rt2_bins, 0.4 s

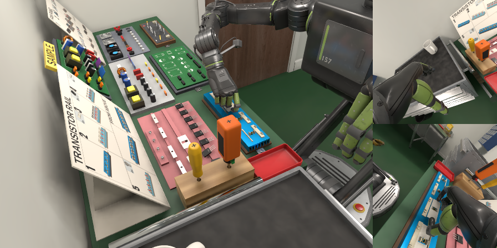R 392 -163 835, 1 0 -100, 10 99 0, 32, tips 17 15 108, 16 80 109, 6 44 65, -10 42 58, -22 41 52. L 458 288 1124, 0 0 -100, -100 0 0, 96, tips 15 12 123, 21 -106 124, 4 -106 125, -13 -107 122, -28 -104 102. Base. Camera 814 425 1431, -30 -67 -68, -87 49 -10

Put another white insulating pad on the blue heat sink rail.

0 127 129 124 128 128 128 212 128 128 128 128 128 128 128 128 128 128 128 128 128 128 128 128 128 128 128 128 128 0 128 128 128 128 128 128 128 128 128 128 128 128 128 128 128 128 128 128
